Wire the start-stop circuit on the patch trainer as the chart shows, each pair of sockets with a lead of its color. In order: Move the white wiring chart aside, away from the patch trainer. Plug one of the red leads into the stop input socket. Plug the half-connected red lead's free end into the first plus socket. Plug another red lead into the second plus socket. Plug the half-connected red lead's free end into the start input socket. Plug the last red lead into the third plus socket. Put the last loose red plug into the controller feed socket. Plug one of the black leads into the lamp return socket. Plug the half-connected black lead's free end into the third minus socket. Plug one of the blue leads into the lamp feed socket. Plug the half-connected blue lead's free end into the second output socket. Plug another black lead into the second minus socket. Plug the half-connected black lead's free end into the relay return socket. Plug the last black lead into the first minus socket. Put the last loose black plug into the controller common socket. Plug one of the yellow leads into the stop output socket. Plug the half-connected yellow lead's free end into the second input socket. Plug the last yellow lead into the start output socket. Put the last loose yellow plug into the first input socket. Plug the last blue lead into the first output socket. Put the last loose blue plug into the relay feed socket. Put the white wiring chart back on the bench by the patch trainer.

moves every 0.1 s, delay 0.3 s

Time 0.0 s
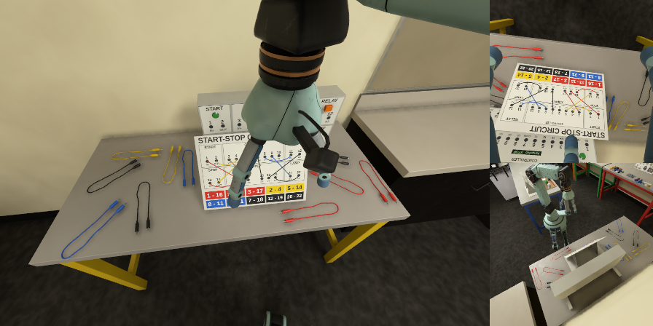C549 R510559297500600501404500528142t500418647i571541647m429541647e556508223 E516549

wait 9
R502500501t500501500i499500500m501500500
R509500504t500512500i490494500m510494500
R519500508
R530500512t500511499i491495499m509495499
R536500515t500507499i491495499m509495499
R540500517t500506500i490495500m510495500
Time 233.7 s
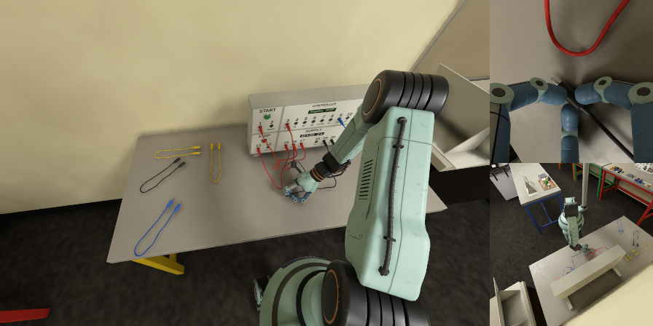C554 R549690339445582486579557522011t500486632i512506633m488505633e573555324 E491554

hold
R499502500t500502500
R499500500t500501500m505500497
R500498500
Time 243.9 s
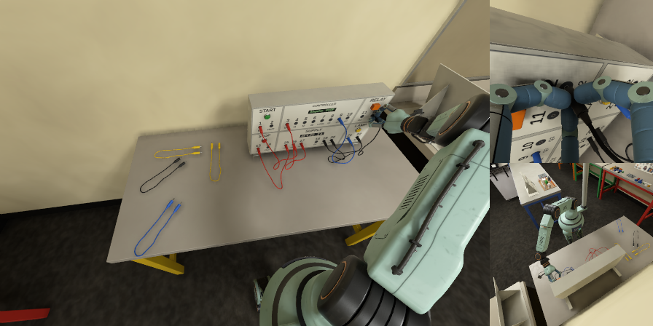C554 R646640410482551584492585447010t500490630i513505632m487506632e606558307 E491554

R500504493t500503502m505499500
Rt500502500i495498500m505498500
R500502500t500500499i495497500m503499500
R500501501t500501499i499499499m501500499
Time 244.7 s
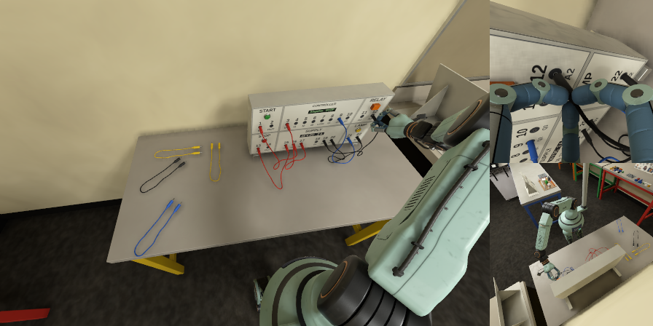C554 R647641404481551584492585447006t500488633i509505633m490505633e607556305 E491554

R499499511t500503499
R498499511
R497499511
R497501508
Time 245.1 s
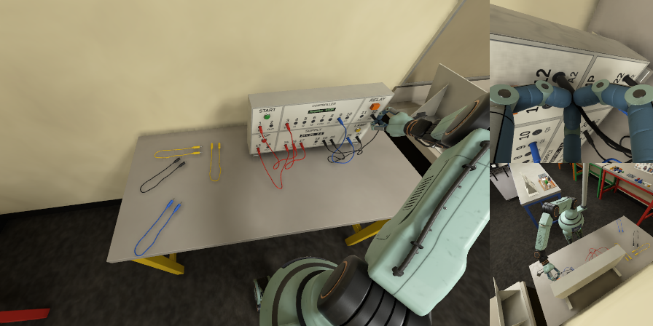C554 R647640406481551584492584447005t500491632i509506633m491507632e607557306 E491554

R497502508
R498502506
R498501504
R499501504
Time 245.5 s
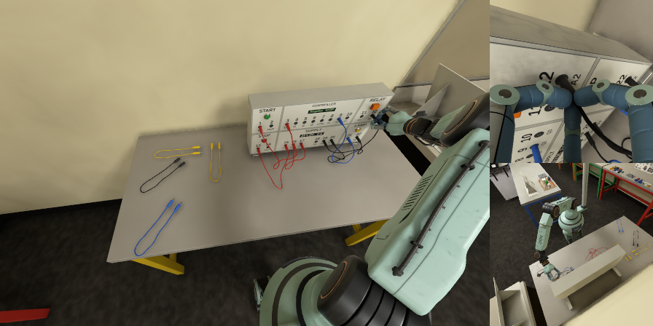C554 R647640407482551584492584447005t500492632i509506633m490507632e607557307 E491554

hold
hold
R499501503t500501499i496497497m504496497
R499501502t500496500i501500499m500499499
R499501501t500491501i506503500m494502500
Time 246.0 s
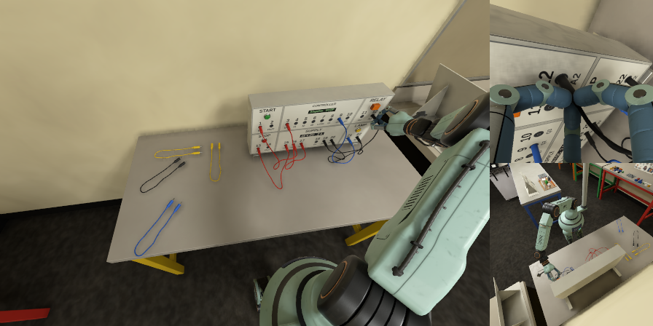C554 R647640406482551584492584447005t500491632i509506633m491507632e607557306 E491554

R500500500t500489502i508504501m492504501
R500499498t500492501i508505501m492504501
R501498496i504503500m496502500
R502497494i501501500
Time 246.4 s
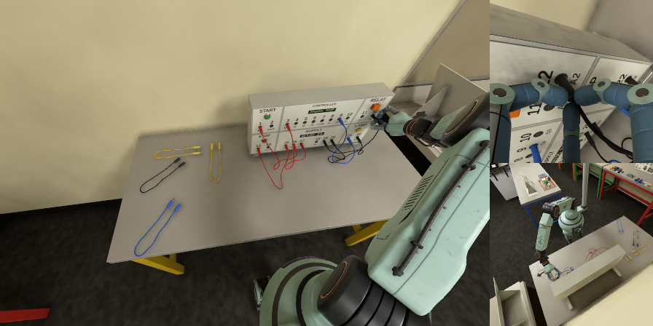C554 R646640406481551584492585447012t500486632i512507632m488507632e607556306 E491554

R502495492
R503491489
R504488486
R505487481499502501500
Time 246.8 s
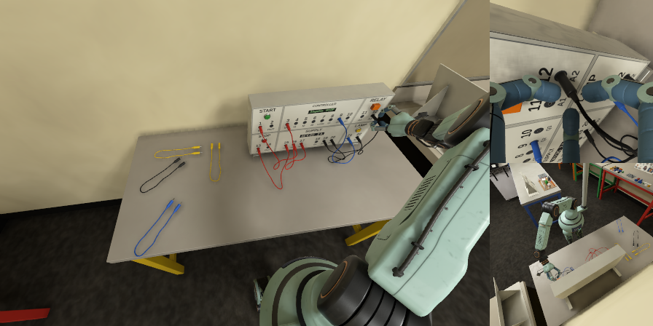C554 R647639404481551584492585447024t500480633i517510633m483510632e607555305 E491554

R505484476498504502500
R502478465496509503500
R495474457494513504500
R472479459492514505500
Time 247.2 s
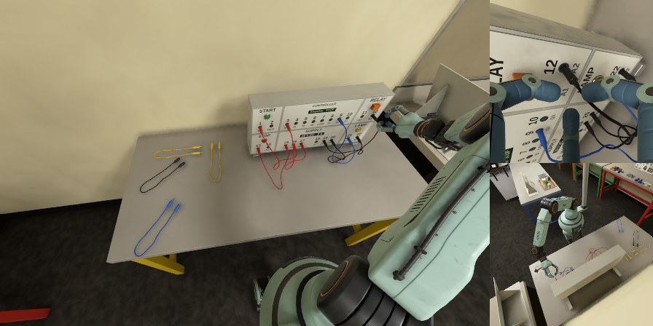C554 R649634397483551584490584447024t500480633i517510633m483510632e607550301 E491554

R448489468489513507500
R434498481488511507500
R428503489487510505500
R428506492487509504500
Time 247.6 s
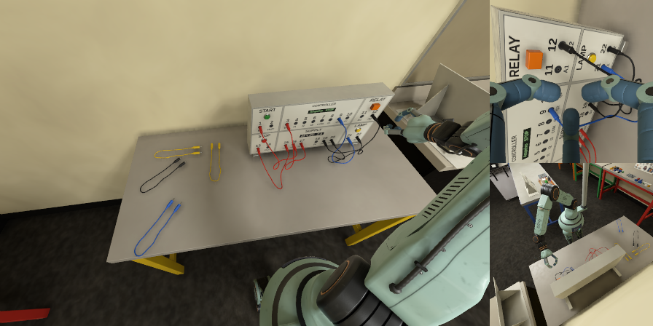C554 R641625380495558581474578443024t500480633i517510633m483510632e597532291 E491554

R426507492488508503500
R426507492489506501500
R428506492490504500500
R427507492491503500500
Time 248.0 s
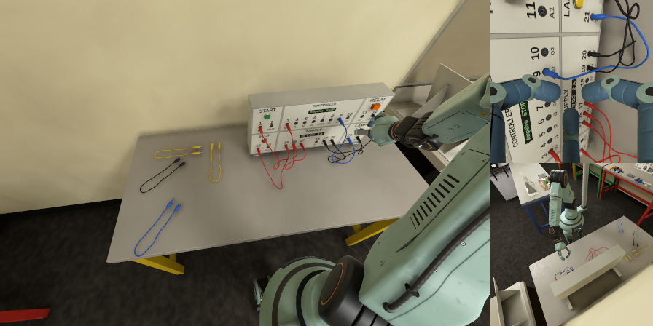C554 R611626374502571570460565436024t500480633i517510633m483510632e576518285 E491554

R429507491492501499500
R435506489493499499500
R446504489495497499500
R460503490496497500500
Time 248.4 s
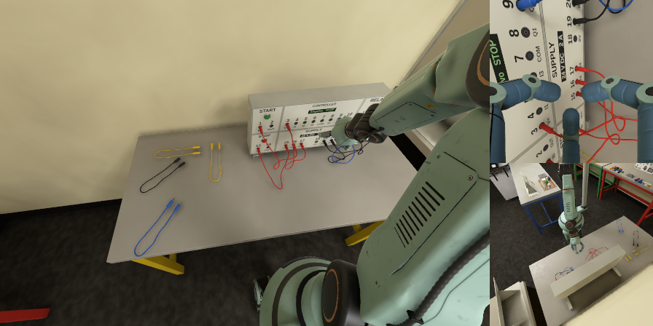C554 R580629371507580560455556430024t500480633i517510633m483510632e560513281 E491554

R471503492498497500500
R486503496
R496503498
hold
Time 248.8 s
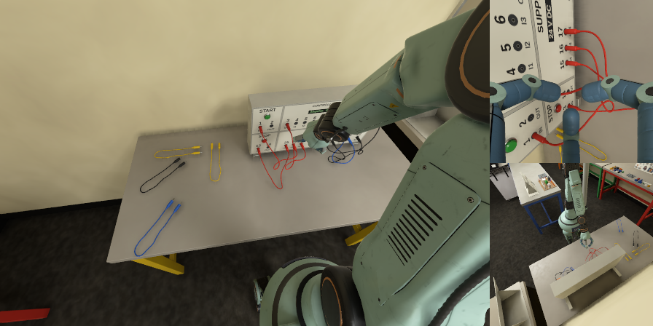C554 R559630366507584554459552425024t500480633i517510633m483510632e551511277 E491554

R500501500500500500500
hold
hold
hold
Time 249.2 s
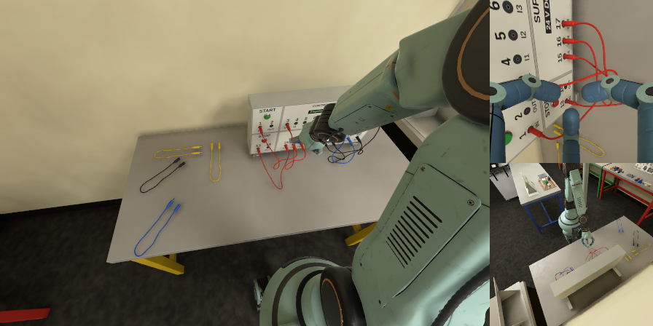C554 R557630366506584554459551424024t500480633i517510633m483510632e550511276 E491554

B500503500
B500508500
B500515500
B500520500
B500525500
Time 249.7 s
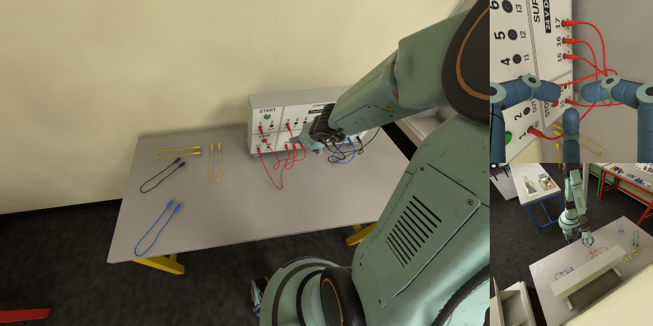C554 R557631366506584554459551424024t500480633i517510633m483510632e550511277 E491554

B500530500
B500533500
B500535500
B500535500
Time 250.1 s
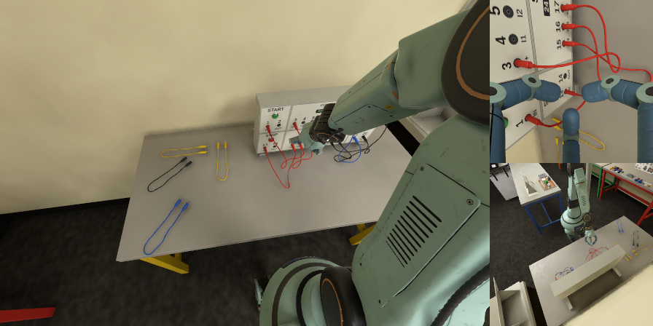C554 R557630366506584554459551424024t500480633i517510633m483510632e551511277 E491554

B500535500
B500534500
B500533500
B500529500
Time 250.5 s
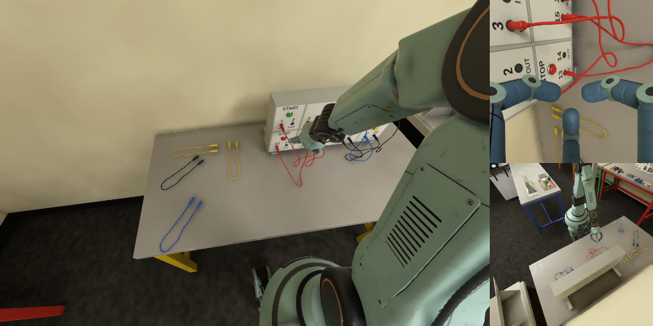C554 R557630366506584554460551424024t500480633i517510633m483510632e552511277 E491554

B500525500
R502500500 B500520500
B500515500
B500509500
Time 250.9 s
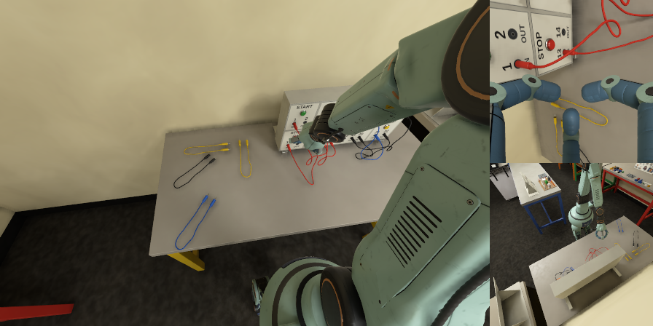C554 R557630366507584554460551424024t500480633i517510633m483510632e552511277 E491554

hold
hold
R500501501
R488504502499499500500
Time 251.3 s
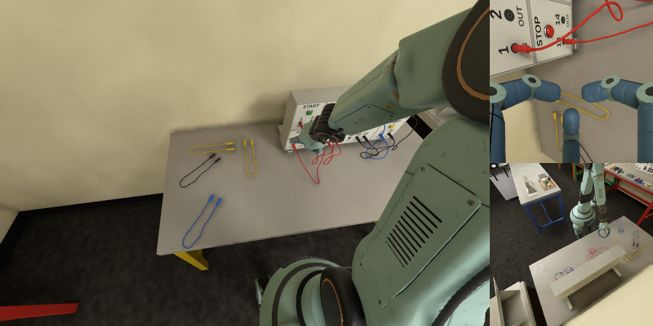C554 R557630366507584554460551424024t500480633i517510633m483510632e551511277 E491554

R474508503498498499500
R459513505496498498500
R447517507495497497500
R438519507495497497500
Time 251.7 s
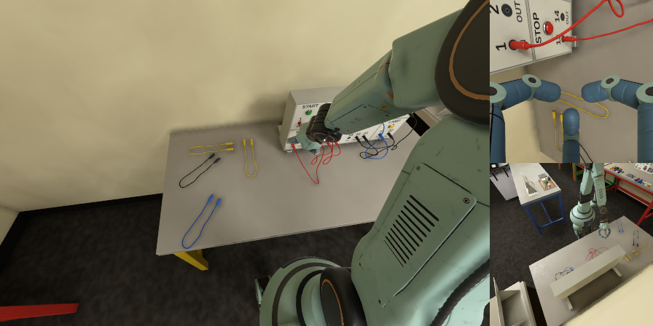C554 R554631366506585553460551423024t500480633i517510633m483510632e549511277 E491554

R432519506496498497500
R429519505497499496500
R430518505499500496500
R429518505500501496500
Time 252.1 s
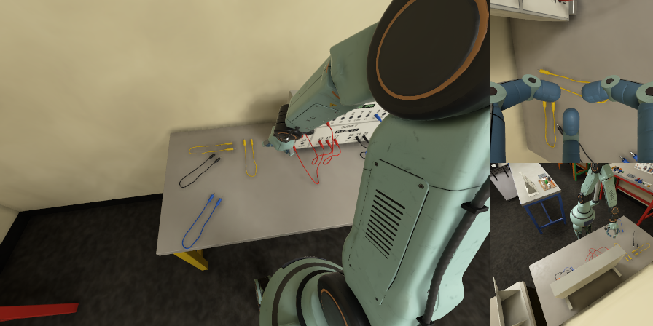C554 R530639369508588547465547419024t500480633i517510633m483510632e541515285 E491554

R430519505500503496500
R429522506501505496500
R430524507503507497500
R434529509504509498500
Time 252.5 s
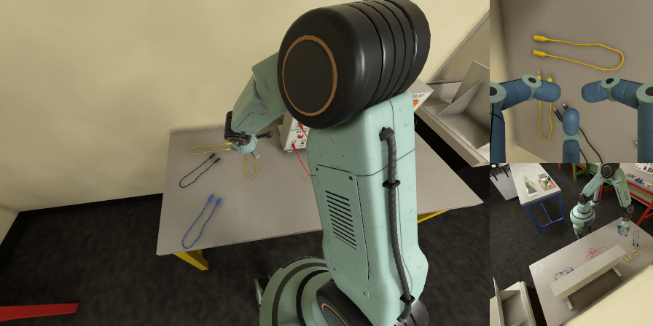C554 R500646371515588546468548418024t500480633i517510633m483510632e524524294 E491554

R439534510504511498500
R450539511504512499500
R463541513504513499500
R481535512503511500500
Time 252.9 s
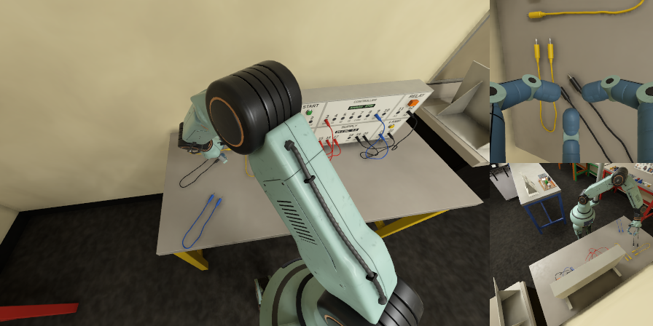C554 R471658375526585546461553425024t500480633i517510633m483510632e502541301 E491554

R493527509502508500500
R499514505502504500500
R501504502
hold
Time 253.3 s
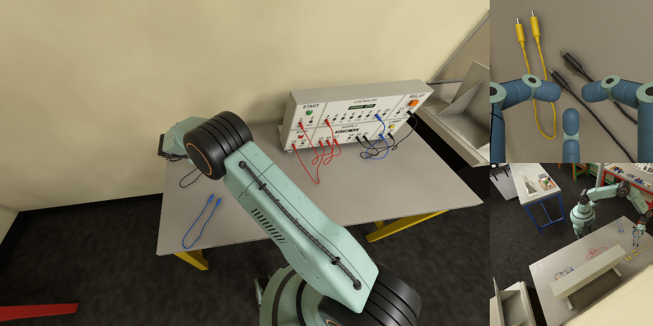C554 R458674379535583544449556435024t500480633i517510633m483510632e487566305 E491554

hold
R508508508500495500500
R516516515500490500500
R518519516500488500500
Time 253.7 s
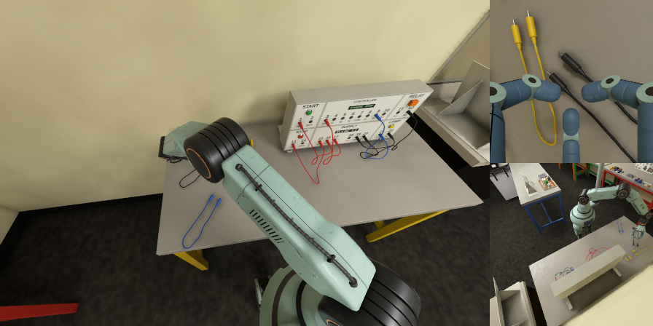C554 R458676380536582544448557437024t500480633i517510633m483510632e486571306 E491554

R515518513500488500500
R509517507500488501500
R505515504500489501500
R503512503
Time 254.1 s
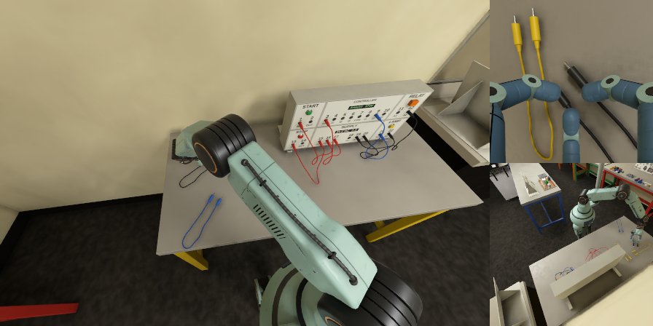C554 R464682386530582549457557430024t500480633i517510633m483510632e489571309 E491554

R502510501
R500505501500505500500
R500502500500511500500
R500502500500514500500
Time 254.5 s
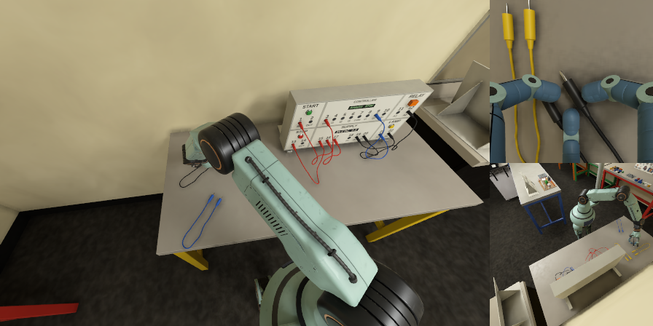C554 R466688388524582552466557425024t500480633i517510633m483510632e491573312 E491554

R500501500500514500500i500502500
R501501500500514500500
R500502499500513500500i500503501m500501501
R500503500500509500500i500503501
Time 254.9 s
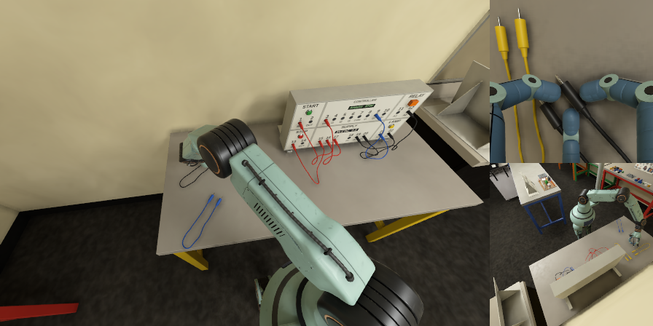C554 R466689388531582547455557431023t500480633i517508632m483509632e490577312 E491554

R500504500i500504501
hold
Ri500505501
hold
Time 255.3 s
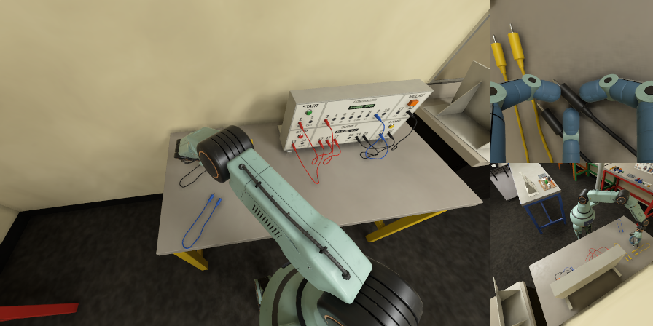C554 R466689388538582542445557439023t500480633i517508632m483509632e488582313 E491554

Ri500506501m499502501
hold
R500504500
R499504500501500499500t500506500i496502501m503499501
Ri496500501m504498501
hold
Rt500504500i495499500m505498500
Rt500499500i495499500m505498500
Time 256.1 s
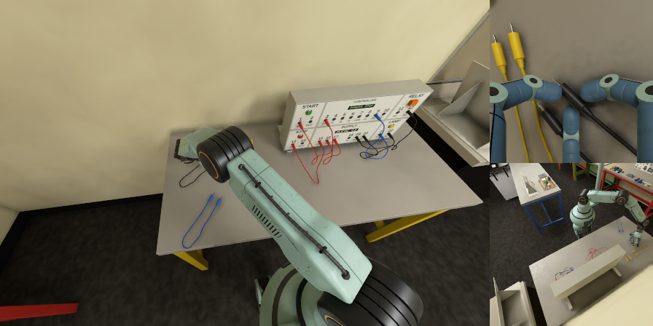C554 R466689388538582542445557439020t500482633i517508632m484509633e488582313 E491554

R501504500t500499500i495499500m505498500
Rt500500499i499501500m502500499
R501504500500500500500t500503498i497501498m504499497
Rt500505498i495500497m505499496
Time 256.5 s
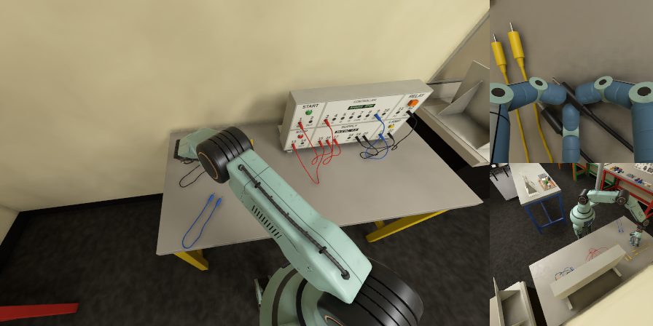C554 R466689388538582543445557439012t500485633i513505633m488506633e488582313 E491554

R501502500
R501500500t500502499
R501498500t500501500
R501495500i495499497
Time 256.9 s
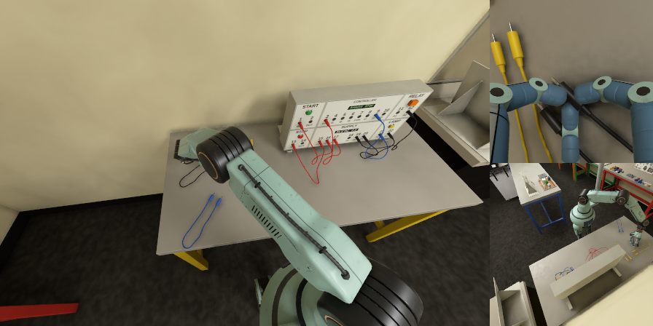C554 R466689388538582542445557439010t500486631i513505632m488505633e488582313 E491554

R500491500
R500488500
R500487500
R500487500t500500501m506499497
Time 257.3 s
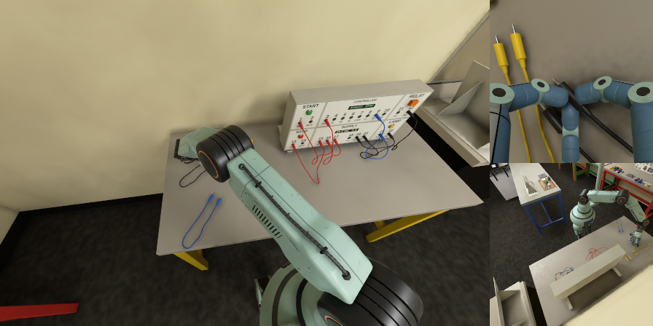C554 R466688388538582542445557439010t500488631i513505633m489505633e489581312 E491554

R499491500
Ri494499496
R500500500
Rm506499496
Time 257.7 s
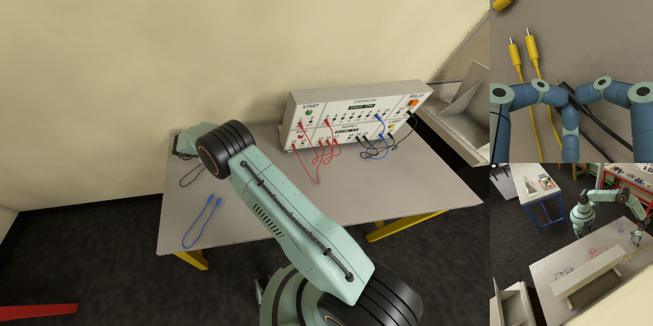C554 R466682388538582543445557439010t500488631i513505633m489505633e489577312 E491554

R501499499i493498496m507499496
R506493496499497500500t500501500i492498495m507498495
R513486491498493499500m508498495
R527483482495491497500
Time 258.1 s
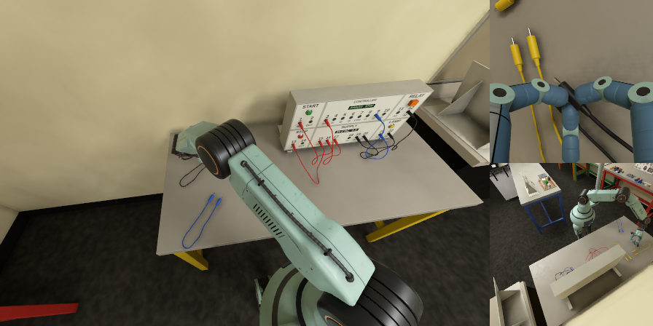C554 R466682388538582543445557439010t500488632i513505633m489505633e489576312 E491554

R539483474493490496500
R547485471492491497500
R552488469491493497500
R554490469491495497500i492498494
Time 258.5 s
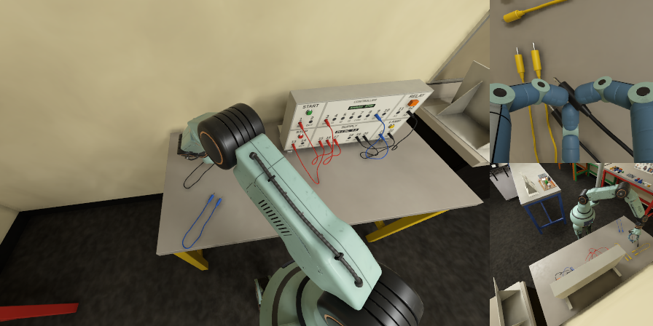C554 R475676382536583543453555431009t500488632i513505633m489505633e493565310 E491554

R554492470492496498500m508499495
R556493470492497499500
R557494470492498499500
R557494472492500500500
